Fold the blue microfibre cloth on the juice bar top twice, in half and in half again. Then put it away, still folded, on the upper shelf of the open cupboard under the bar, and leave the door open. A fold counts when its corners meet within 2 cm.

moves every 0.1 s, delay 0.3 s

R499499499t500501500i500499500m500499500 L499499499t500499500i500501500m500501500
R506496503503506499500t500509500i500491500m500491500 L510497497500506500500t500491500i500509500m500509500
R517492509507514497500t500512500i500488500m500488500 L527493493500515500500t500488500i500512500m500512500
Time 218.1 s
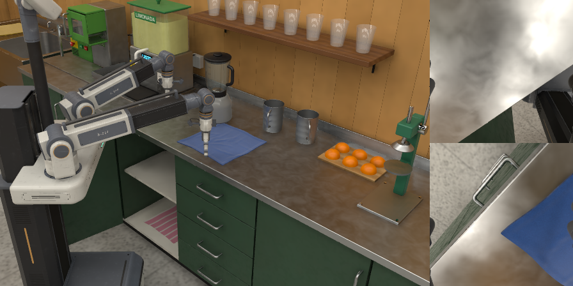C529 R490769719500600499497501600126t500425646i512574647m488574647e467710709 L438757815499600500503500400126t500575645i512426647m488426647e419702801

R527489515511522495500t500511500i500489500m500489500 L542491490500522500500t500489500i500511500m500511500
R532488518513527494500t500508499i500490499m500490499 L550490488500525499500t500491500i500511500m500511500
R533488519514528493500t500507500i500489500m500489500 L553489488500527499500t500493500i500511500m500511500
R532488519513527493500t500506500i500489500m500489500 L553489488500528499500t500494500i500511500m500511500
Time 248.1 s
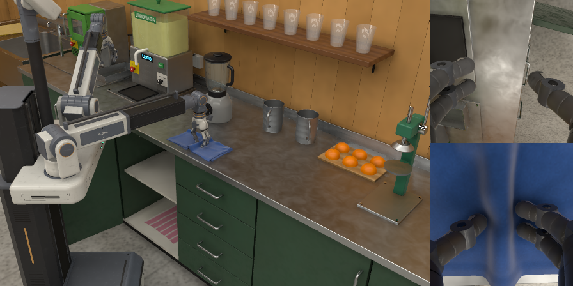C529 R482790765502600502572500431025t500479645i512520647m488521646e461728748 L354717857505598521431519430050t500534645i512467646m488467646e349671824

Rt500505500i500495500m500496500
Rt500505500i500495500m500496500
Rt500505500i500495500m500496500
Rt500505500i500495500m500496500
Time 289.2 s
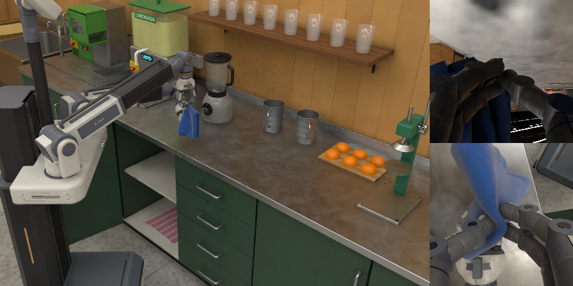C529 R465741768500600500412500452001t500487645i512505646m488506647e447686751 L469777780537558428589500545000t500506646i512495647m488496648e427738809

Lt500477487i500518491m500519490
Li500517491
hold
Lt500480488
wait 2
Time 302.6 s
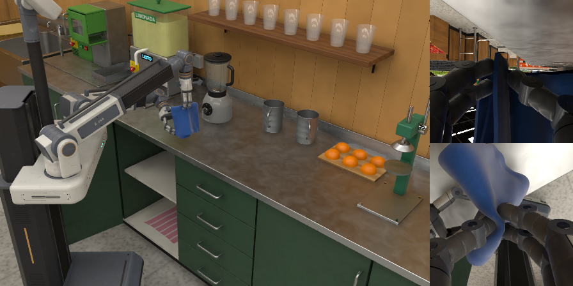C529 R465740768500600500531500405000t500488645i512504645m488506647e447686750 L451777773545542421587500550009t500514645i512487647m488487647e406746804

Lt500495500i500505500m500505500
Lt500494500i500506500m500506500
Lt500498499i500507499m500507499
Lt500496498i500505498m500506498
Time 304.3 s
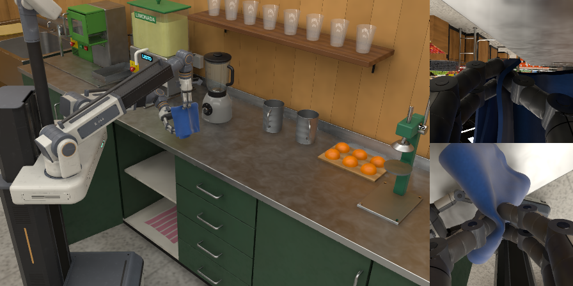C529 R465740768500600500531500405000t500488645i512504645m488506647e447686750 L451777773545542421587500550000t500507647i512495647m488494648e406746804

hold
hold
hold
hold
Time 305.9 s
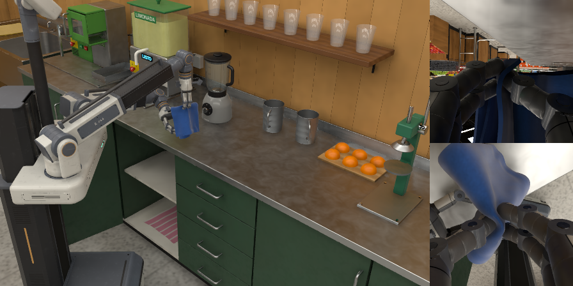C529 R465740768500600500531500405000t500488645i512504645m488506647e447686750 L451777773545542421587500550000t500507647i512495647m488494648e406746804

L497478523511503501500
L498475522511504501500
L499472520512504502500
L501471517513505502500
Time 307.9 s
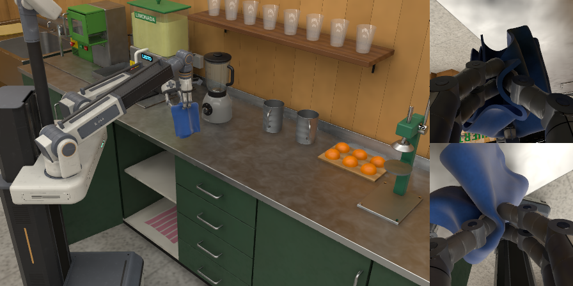C529 R465740768500600500531500405000t500488645i512504645m488506647e447686750 L451754791534571438592488536000t500507646i512495647m488494648e413714812

R499498499t500521489i500488494m500483491 L500494499503506495500
R499497499t500511494i500497498m500493495 L500490499506513489500
R499496499t500495499i500513501m500510499 L499485499509519484500
R500496498501499500500t500484501i500519502m500521500 L499481499512523480500
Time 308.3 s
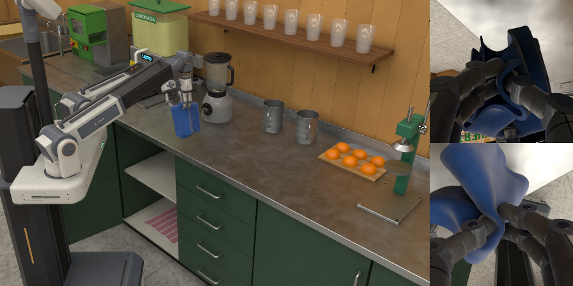C529 R465740768500600500531500405000t500488645i512504645m488506647e447686750 L452754791534571438593485533000t500507646i512495647m488494648e413714812

R503496492503497501500t500482501i500523501m500521500 L500477499515526476500
R508495483505494501500t500485501i500518501m500518500 L500474498517528474500
R514495473508490502500t500494500i500509500m500508500 L500471498521530472500
R518496465512487503500t500499500i500502500m500502500 L501467498525532470500
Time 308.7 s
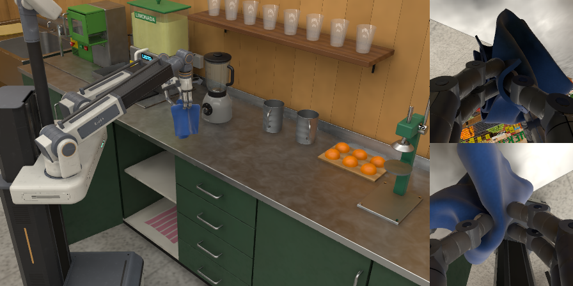C529 R465739767500600501532501405020t500479645i512517646m488517646e447685750 L452748791533571438592460503000t500507646i512495647m488494648e414710812

R518497463514485502500t500501500 L502464497529534469500
R516498465514484500500 L503464497532536469500
R513500469515482497500t500501500 L503464497534538470500
R511503472516481496500 L504465498535540473500
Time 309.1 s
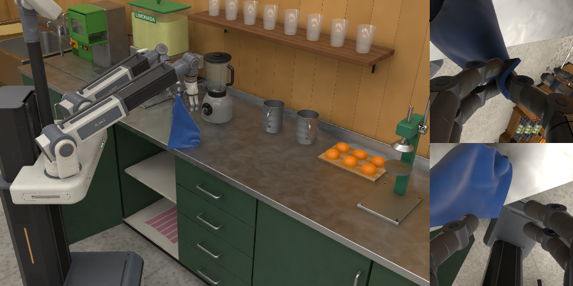C529 R472738754495598517549517414042t500470646i512529646m488529646e455685730 L453734791539576448551436443000t500506646i512495647m488494647e412695807

R510506473519479494500 L504467498534540477500
R509508474523478492500 L505470497533540480500t500476486
R508511473527479490500 L506474495532541482500
R508514473530481488500 L507476493532542485500
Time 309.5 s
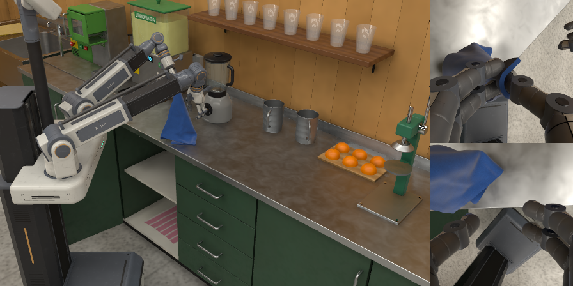C529 R477739744492593535568530433040t500471646i512528646m488528646e459688714 L454721791544581462492462408000t500506646i512495647m488495647e410684801

R508515474532483487500 L510477490532543487500
R508516475534486486500 L512477487532544488500
R508517476534489486500 L514478484532545489500
R506517478534491485500 L515479482532545491500
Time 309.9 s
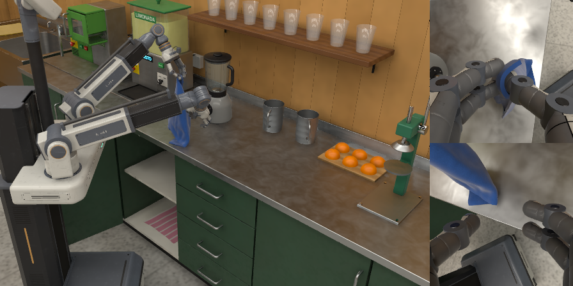C529 R481745733490570571590537476040t500471646i512528646m488528646e463706683 L458709789545586476429518431000t500506646i512495647m488495647e413670792

R505517481531493485500 L516480480532546493500
R505516483528496486500 L516481480531546494500
R504513486523497487500 L515483481529545495500
R503510489518498488500 L513485482527544497500
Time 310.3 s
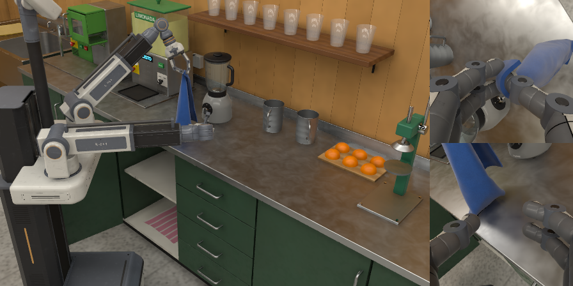C529 R484751725489536593597524502040t500471646i512528646m488528646e465725668 L464702783545588485410544493000t500506646i512495647m488495647e418664784

R501507493512499491500 L512488484525543498500
R500505495508500494500 L511491486523542498500
L509493488522542498500
L508494489521542499500
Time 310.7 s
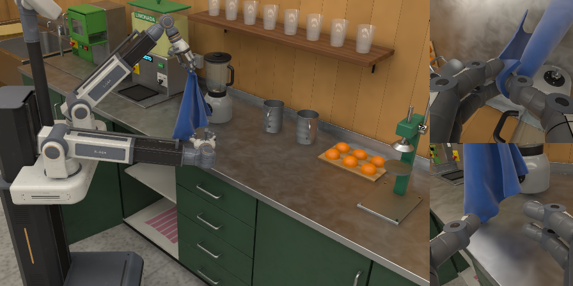C529 R486757719489506599599503511040t500471646i512528646m488528646e468748658 L471695774542590494439533572000t500506646i512495647m488495647e427655772

L507495490521543500500
L507495491522545500500
L507495491521544500500
L507496491519542500500
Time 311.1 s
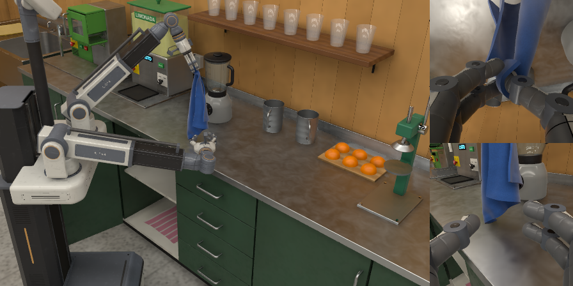C529 R486757719489503599599500511040t500471646i512528646m488528646e468750657 L475693770541591496486510599000t500506646i512495647m488495647e431653768

L506497492517538500500
L504497494514532500500m500518491
L502497496510523500500
L501497497507515500500
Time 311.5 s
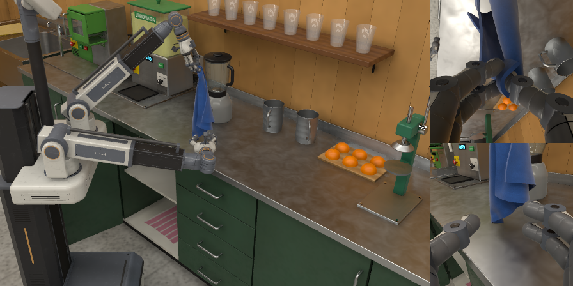C529 R486757719489503599599500511040t500471646i512528646m488528646e468750658 L478692767539592498547482586000t500506646i512495647m488495647e435651764

hold
L499499499501502500500
L499499500500501500500
hold
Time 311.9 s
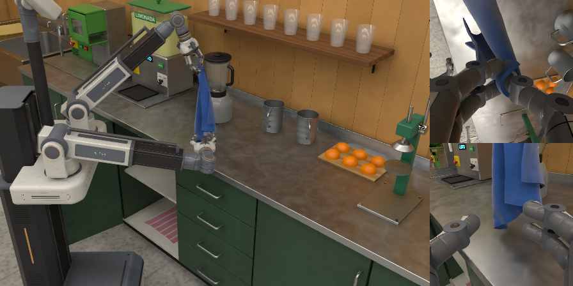C529 R486757719489503599599500511040t500471646i512528646m488528646e468750658 L480692765538593499571472565000t500506646i512495647m488495647e438650762

hold
hold
hold
R499499500
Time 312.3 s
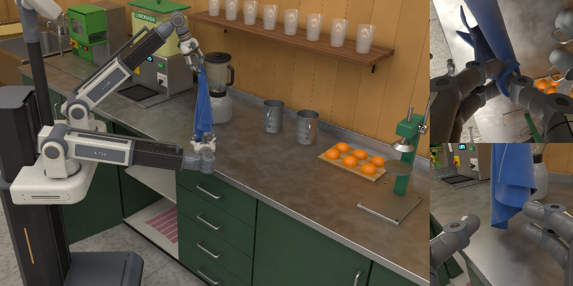C529 R486757719489503599599500511040t500471646i512528646m488528646e468750658 L480692765537593499571472564000t500506646i512495647m488495647e438650762

R499499501
hold
hold
hold
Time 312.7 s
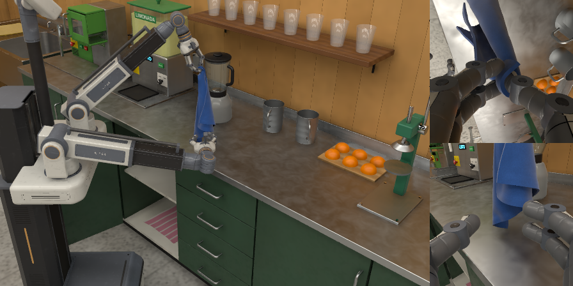C529 R486757719489503599599500511040t500471646i512528646m488528646e468750658 L480692765537593499571472564000t500506646i512495647m488495647e438650762

hold
hold
hold
hold
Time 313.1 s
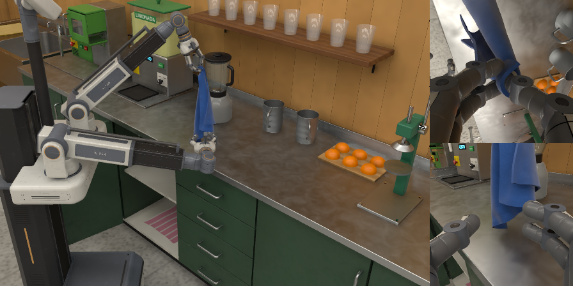C529 R486757719489503599599500511040t500471646i512528646m488528646e468750658 L480692765537593499571472564000t500506646i512495647m488495647e438650762

hold
hold
hold
hold
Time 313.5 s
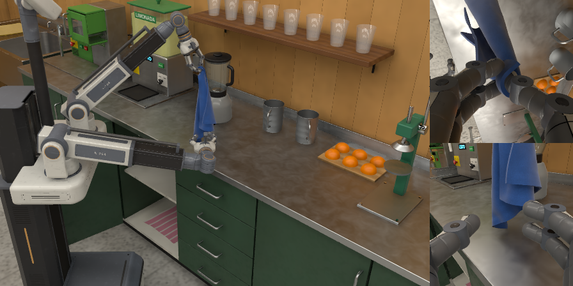C529 R486757719489503599599500511040t500471646i512528646m488528646e468750658 L480692765537593499571472564000t500506646i512495647m488495647e438650762

hold
hold
hold
hold
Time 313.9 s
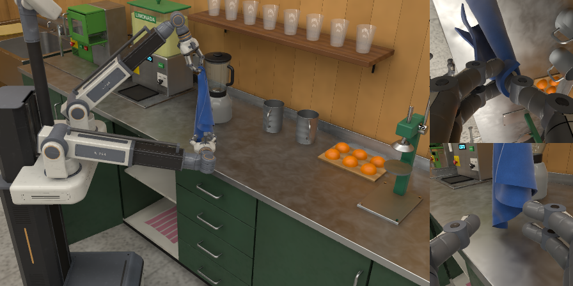C529 R486757719489503599599500511040t500471646i512528646m488528646e468750658 L480692765537593499571472564000t500506646i512495647m488495647e438650762

hold
hold
hold
hold
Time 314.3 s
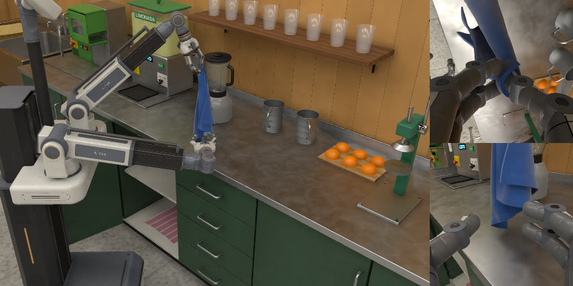C529 R486757719489503599599500511040t500471646i512528646m488528646e468750658 L480692765537593499571472564000t500506646i512495647m488495647e438650762

hold
hold
hold
hold
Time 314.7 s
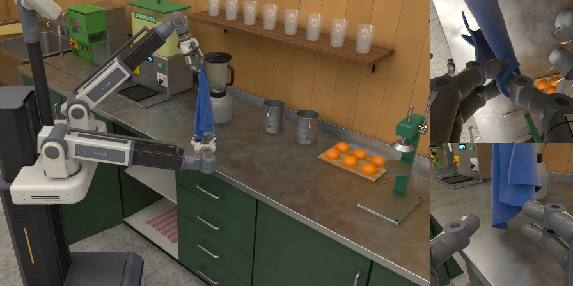C529 R486757719489503599599500511040t500471646i512528646m488528646e468750658 L480692765537593499571472564000t500506646i512495647m488495647e438650762

hold
hold
hold
hold
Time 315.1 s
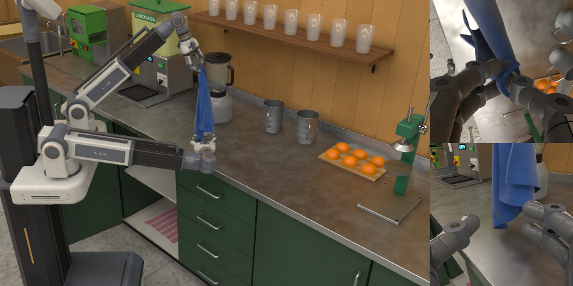C529 R486757719489503599599500511040t500471646i512528646m488528646e468750658 L480692765537593499571472564000t500506646i512495647m488495647e438650762

hold
hold
hold
hold
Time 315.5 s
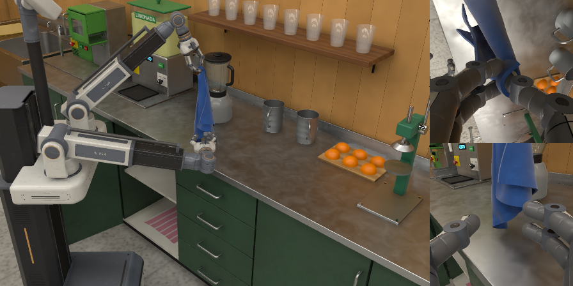C529 R486757719489503599599500511040t500471646i512528646m488528646e468750658 L480692765537593499571472564000t500506646i512495647m488495647e438650762

hold
hold
R499495505499504500500t500505500i500495500m500495500 L498498500500498500500
R499492511497509501500 L499498500500495500500
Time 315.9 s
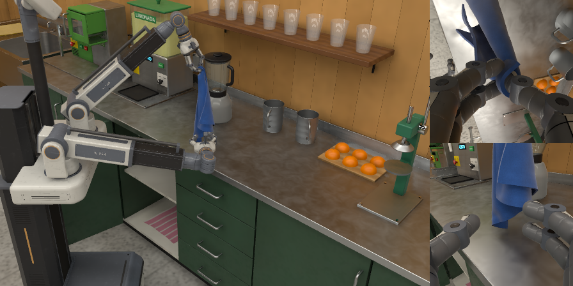C529 R486757719489503599599500511040t500471646i512528646m488528646e468750658 L480692765537593499571472564000t500506646i512495647m488495647e438650762

R498490516495513501500t500505500 L499498500500490500500
R498489518494514501500t500503499m500499500 L500499500500486500500
R498488519494515501500t500509498i500494499m500494499 L500499500500483500500
R498488519494515501500t500503499i500498500m500498500 L500499501500482500500
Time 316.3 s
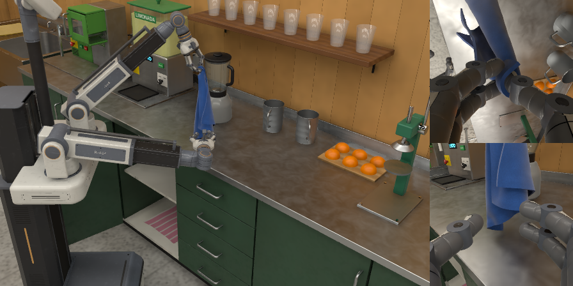C529 R487755723500507600600501500032t500475646i512524646m488524646e461746661 L480692765537593501566472570000t500506646i512495647m488495647e438650761

R498489519495515501500t500507498i500495499m500495499 L501498501500482500500
R498488519495515501500t500496501i500501500m500501500 L501498500500482500500
R498489519494516502500 L501499500501482500500
R498489518494515502500i500502501m500502501 L500499500501482500500
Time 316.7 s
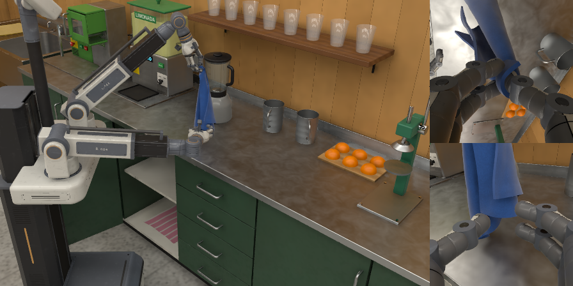C529 R487751732521516596598502478023t500481644i512521646m488521646e449738669 L481692766536593511546473584000t500506646i512495647m488495647e440650757

R499490516495513501500 L500499501500484500500
R499490514496511500500 L500498501500487500500
R498493511497509500500 L500499500500490500500
R498495507498506500500 L500499500500493500500
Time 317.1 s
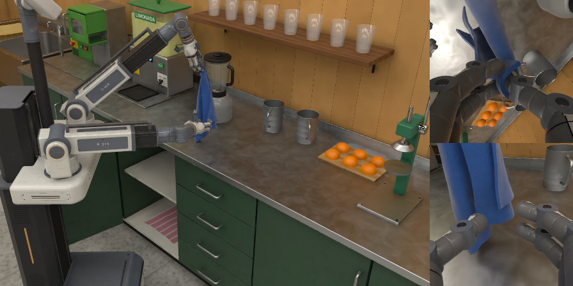C529 R487747739540525588591501458028t500477645i512522647m488522646e438731679 L481692767532593520523472593000t500506646i512495647m488495647e442650753

R499497503
R499498501500501500500
hold
hold
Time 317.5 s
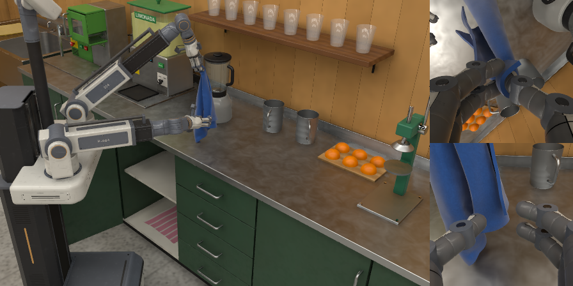C529 R487745742548527583587500450028t500477645i512522647m488522647e433728684 L482692767529593523513472595000t500506646i512495647m488495647e444650751

hold
hold
hold
hold
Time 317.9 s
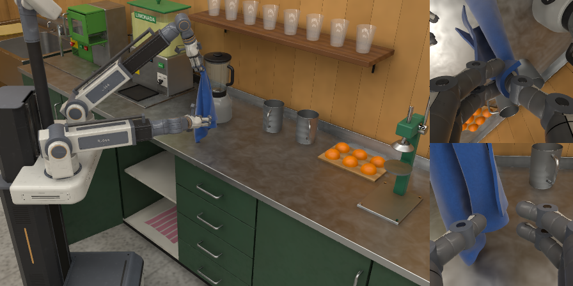C529 R487745742548527583586500450028t500477645i512522647m488522647e433728684 L482692767529593523514472595000t500506646i512495647m488495647e444650751

hold
hold
hold
hold
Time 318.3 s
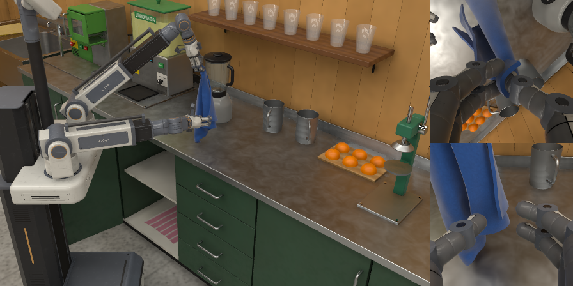C529 R487745742548527583587500450028t500477645i512522647m488522647e433728684 L482692767529593523514472595000t500506646i512495647m488495647e444650751

hold
hold
hold
hold
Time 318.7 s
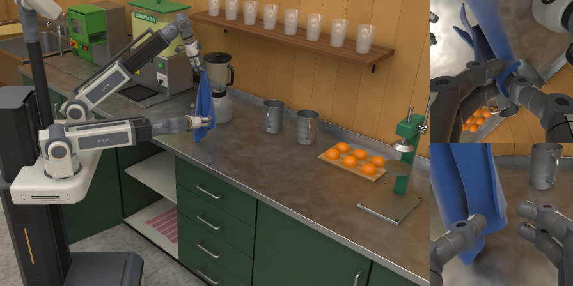C529 R487745742548527583587500450028t500477645i512522647m488522647e433728684 L482692767529593523514472595000t500506646i512495647m488495647e444650751

hold
hold
hold
hold
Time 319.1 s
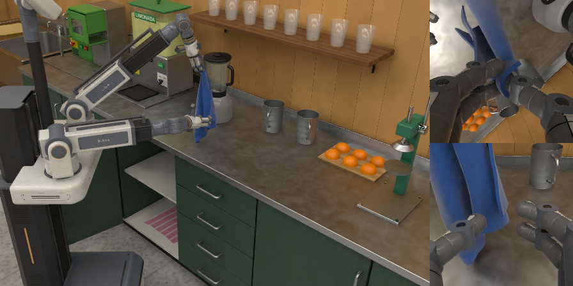C529 R487745742548527583587500450028t500477645i512522647m488522647e433728684 L482692767529593523514472595000t500506646i512495647m488495647e444650751

hold
hold
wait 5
R504501507500497500500
R509504514500495500500
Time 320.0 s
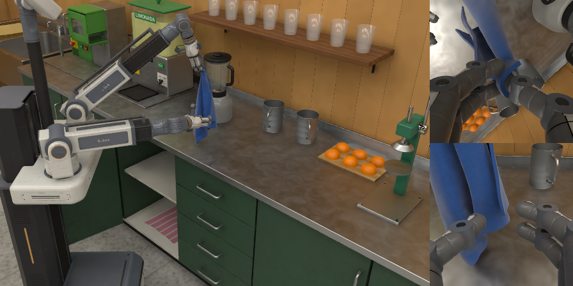C529 R487745742548527583587500450028t500477645i512522647m488522647e433728684 L482692767529593523514472595000t500506646i512495647m488495647e444650751

R513506518500493500500
R512506519500493500500
R512506519500493500500
R512505518500493500500
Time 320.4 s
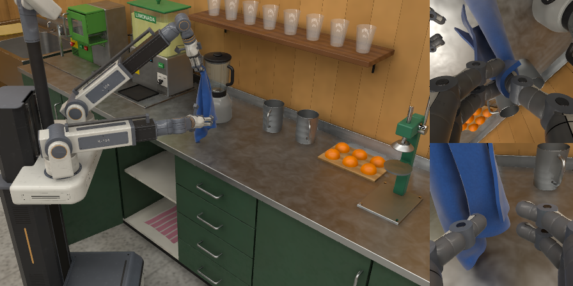C529 R490747747543527586590500456028t500477645i512522647m488522647e440729687 L482692767529593523514472595000t500506646i512495647m488495647e444650751

R511505516500494500500
R508504513500495500500
R504502508
hold
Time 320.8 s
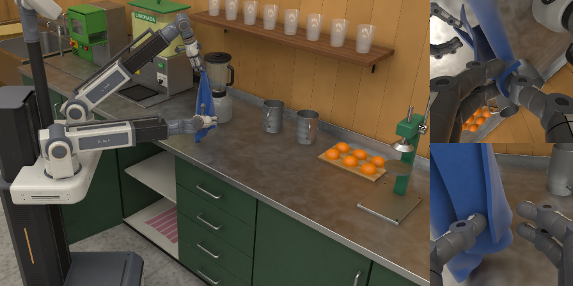C529 R496750755534528590594500465028t500477645i512522647m488522647e451732692 L482692767529593523514472595000t500506646i512495647m488495647e444650751

L498498499
hold
hold
R499498499500499500500
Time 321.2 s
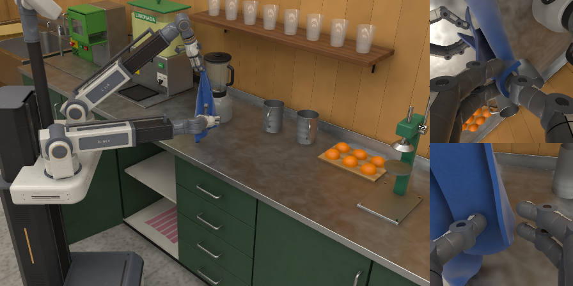C529 R497751758532528591594500467028t500477645i512522647m488522647e453733694 L482692767529593523514472595000t500506646i512495647m488495647e444650751

hold
hold
hold
hold
